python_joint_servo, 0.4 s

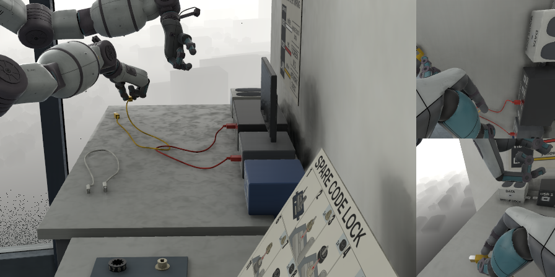R joints 53 0 -73 78 26 -46 78, 602 403 78, -17 60 -78, 98 22 -5, 0, tips 22 42 153, 24 70 155, 8 54 86. L joints 48 35 -16 65 81 -93 127, 800 338 214, 41 -90 -18, 31 -5 95, 13, tips 21 -35 153, 23 -81 155, 8 -55 93. Torso joints 566. Base. Camera 809 -1551 556, 2 95 -31, 100 -3 -1
right.servo_j([0.919, -0.002, -1.278, 1.353, 0.461, -0.806, 1.354])
right.gripper.move(0.000)
right.move_thumb(0.022, 0.042, 0.153)
right.move_index(0.024, 0.070, 0.155)
right.move_middle(0.008, 0.054, 0.086)
left.servo_j([0.845, 0.617, -0.271, 1.143, 1.422, -1.620, 2.210])
left.gripper.move(0.013)
left.move_thumb(0.021, -0.035, 0.153)
left.move_index(0.023, -0.081, 0.155)
left.move_middle(0.008, -0.055, 0.093)
torso.move(0.566)
base.move(0.000, 0.000, 0.000)

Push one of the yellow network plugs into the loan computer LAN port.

right.servo_j([0.928, 0.003, -1.183, 1.423, 0.465, -1.080, 1.529])
right.move_thumb(0.024, 0.059, 0.147)
right.move_index(0.027, 0.053, 0.148)
right.move_middle(0.009, 0.054, 0.080)
left.move_thumb(0.021, -0.034, 0.154)
left.move_index(0.023, -0.082, 0.155)
